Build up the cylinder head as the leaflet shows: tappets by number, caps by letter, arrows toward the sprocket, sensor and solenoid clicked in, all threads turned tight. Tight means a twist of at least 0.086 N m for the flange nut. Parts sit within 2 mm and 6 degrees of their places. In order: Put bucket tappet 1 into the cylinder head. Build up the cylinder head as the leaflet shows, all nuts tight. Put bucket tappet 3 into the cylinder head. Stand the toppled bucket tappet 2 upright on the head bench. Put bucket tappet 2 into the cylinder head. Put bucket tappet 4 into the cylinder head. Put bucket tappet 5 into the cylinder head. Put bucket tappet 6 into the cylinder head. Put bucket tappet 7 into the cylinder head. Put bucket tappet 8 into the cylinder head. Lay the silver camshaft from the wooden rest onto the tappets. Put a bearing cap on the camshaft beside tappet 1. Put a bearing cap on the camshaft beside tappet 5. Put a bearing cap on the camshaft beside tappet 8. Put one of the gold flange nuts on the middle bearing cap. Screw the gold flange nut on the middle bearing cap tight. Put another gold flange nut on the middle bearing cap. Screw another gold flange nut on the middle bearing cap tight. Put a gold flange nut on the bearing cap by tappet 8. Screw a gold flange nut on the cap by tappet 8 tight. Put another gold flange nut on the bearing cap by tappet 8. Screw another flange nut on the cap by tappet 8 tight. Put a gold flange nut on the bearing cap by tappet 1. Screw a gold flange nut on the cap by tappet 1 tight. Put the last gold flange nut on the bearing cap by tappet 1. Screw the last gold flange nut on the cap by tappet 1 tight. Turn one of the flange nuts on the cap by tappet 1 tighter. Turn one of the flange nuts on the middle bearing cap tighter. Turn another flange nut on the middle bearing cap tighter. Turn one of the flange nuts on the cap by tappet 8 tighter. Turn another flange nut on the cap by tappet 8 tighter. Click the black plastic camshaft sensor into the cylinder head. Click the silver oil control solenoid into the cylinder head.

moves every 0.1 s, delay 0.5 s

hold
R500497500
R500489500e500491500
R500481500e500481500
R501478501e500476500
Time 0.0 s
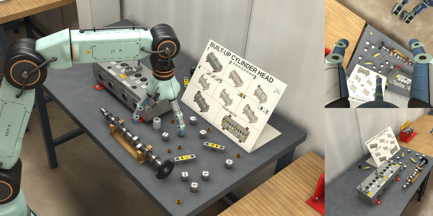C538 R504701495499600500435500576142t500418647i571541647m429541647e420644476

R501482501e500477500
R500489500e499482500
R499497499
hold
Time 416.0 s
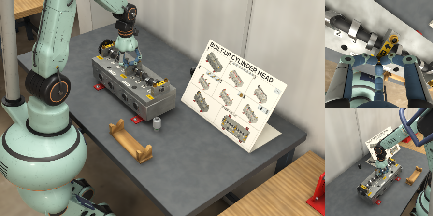C538 R468750638501600499560499420008t500488632i510506632m490506632e426632585

Rt500495500i504503500m496503500
R500500500
Ri503502500m498501500
hold
R500500500500497500500m499500500
R500500500500480500500
R500500500500462500500
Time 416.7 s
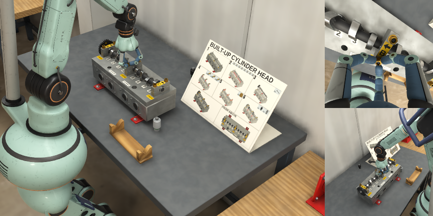C538 R468750638501600499560499420016t500483632i513508632m486509632e426632585

R500500500500454500500
R500500500500454500500
R500500500500453500500
R500500500500456500500
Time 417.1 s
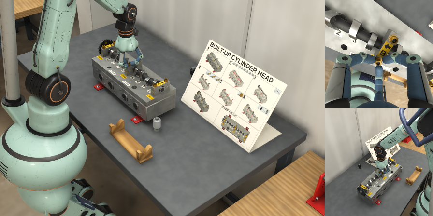C538 R468750638501600499570499429019t500483632i515509632m485509632e426632585

R500500500500472500500
hold
hold
R500500500500500500500t500505500i496498500m504498500
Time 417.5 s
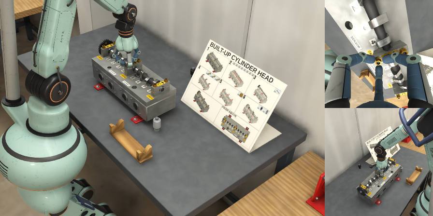C538 R468750638500600500600500491019t500482632i515509632m485509632e426632584

hold
Rt500505500m504498500
Rt500499500i496498500m504497500
Ri496498501m504497501
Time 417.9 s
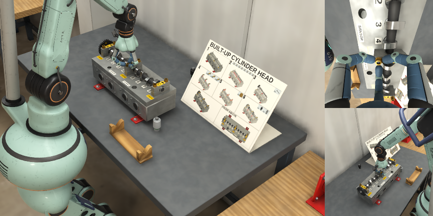C538 R468750638500600500599500515019t500482632i515509632m485509632e426632584

Rt500500499i501500500m500499500
Rt500509495i492495493m509495492
Rt500516489i483490483m518490482
R500500500500501500500t500520485i477487476m524487475
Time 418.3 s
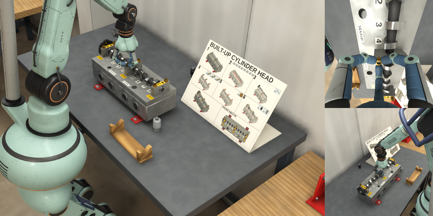C538 R468750638500600500599500515011t500485633i511507633m489506633e426632584

R500500500500507500500t500518486i478487478m523487477
R500500500500514500500t500515489i481489483m519488482
R500500500500517500500t500512491i483490486m516490486
R500500500500517500500
R500500500500517500500i483491486
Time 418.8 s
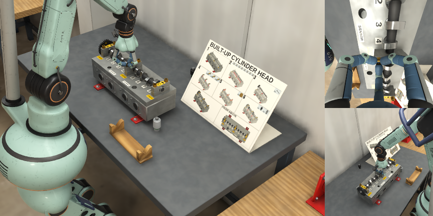C538 R468750638500600500599500515008t500488632i510506631m490506632e426632584

R500500500500518500500
R500500500500517500500
R500500500500517500500
R500500501500517500500t500515489i481490483m518489483
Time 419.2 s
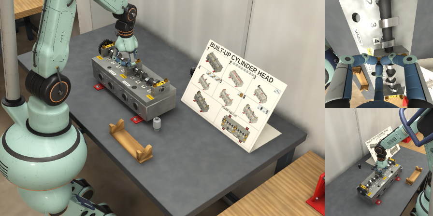C538 R468750638500600500600500492008t500488632i510506631m490506632e426632584

R500500501500517500500t500516487i479489480m520487480
R501500500500517500500t500518486i477488478m522486478
R501500500500517500500
R501500501500517500500
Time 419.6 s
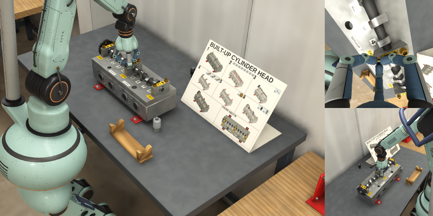C538 R468750638501600500593499463008t500488632i510506631m490506632e426632584

R501500501500518500500t500518485
R501500501500518500500
R501500501500517500500
R501500501500510500500
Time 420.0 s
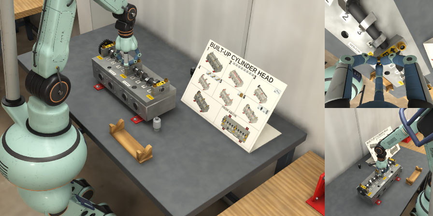C538 R468750638501600500582499443008t500488632i510506631m490507632e426632585

hold
Ri475489477m522484477
hold
Rt500514489i480491484m517487484
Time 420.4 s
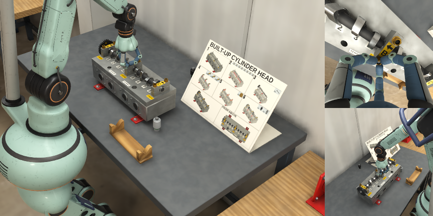C538 R467750638501600499564499423009t500488632i511506632m491508632e426632585

Rt500505496i492497495m507495495
Rt500499500i501500500m499500500
Rt500497500i503502500m497502500
Rt500495500i505503500m495503500
Rt500494500i505504500m494502500
Rt500496500i503502500m495501500
Rm497499500
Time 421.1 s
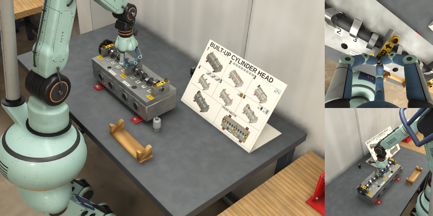C538 R467750638501600499563499423009t500487632i511505632m491508632e426632585

R500498500i500501500m499499500
R503490502500496500500
R506483505500489500500
R511486508500475500500
